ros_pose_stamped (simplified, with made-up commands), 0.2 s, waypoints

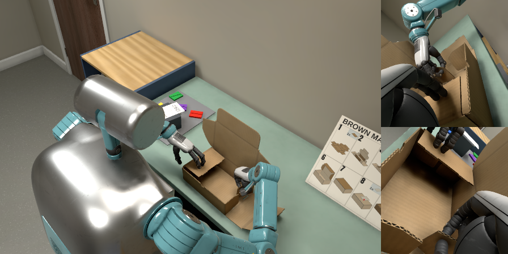R 489 -93 44, 1 0 -100, 32 95 0, 0, tips 18 36 107, 19 50 107, 6 45 61. L 413 112 83, 9 -26 -96, -32 91 -27, 78, tips 15 -2 124, 21 -92 125, 4 -98 125. Base. Camera -238 -596 1146, 50 54 -67, 73 -68 0
right_pose: {position: {x: 0.4885, y: -0.0932, z: 0.0438}, orientation: {x: 0.161, y: 0.987, z: 0.002, w: 0.003}}
right_gripper: {position: 0.0000}
right_thumb: {thumb_x: 0.0180, thumb_y: 0.0361, thumb_z: 0.1066}
right_index: {index_x: 0.0195, index_y: 0.0500, index_z: 0.1069}
right_middle: {middle_x: 0.0064, middle_y: 0.0454, middle_z: 0.0613}
left_pose: {position: {x: 0.4126, y: 0.1118, z: 0.0828}, orientation: {x: -0.168, y: 0.976, z: -0.135, w: 0.022}}
left_gripper: {position: 0.0784}
left_thumb: {thumb_x: 0.0149, thumb_y: -0.0016, thumb_z: 0.1245}
left_index: {index_x: 0.0209, index_y: -0.0923, index_z: 0.1254}
left_middle: {middle_x: 0.0041, middle_y: -0.0977, middle_z: 0.1254}
base: {forward: 0.0000, left: 0.0000, turn_left: 0.000}

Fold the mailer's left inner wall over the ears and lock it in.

right_gripper: {position: 0.0003}
right_thumb: {thumb_x: 0.0217, thumb_y: 0.0523, thumb_z: 0.0984}
right_index: {index_x: 0.0246, index_y: 0.0332, index_z: 0.0909}
right_middle: {middle_x: 0.0063, middle_y: 0.0450, middle_z: 0.0631}
left_pose: {position: {x: 0.4126, y: 0.1120, z: 0.0829}, orientation: {x: -0.168, y: 0.976, z: -0.134, w: 0.022}}
left_gripper: {position: 0.0777}
left_thumb: {thumb_x: 0.0150, thumb_y: -0.0016, thumb_z: 0.1245}
left_index: {index_x: 0.0209, index_y: -0.0916, index_z: 0.1255}
left_middle: {middle_x: 0.0041, middle_y: -0.0962, middle_z: 0.1253}
base: {forward: -0.0001, left: 0.0000, turn_left: 0.000}
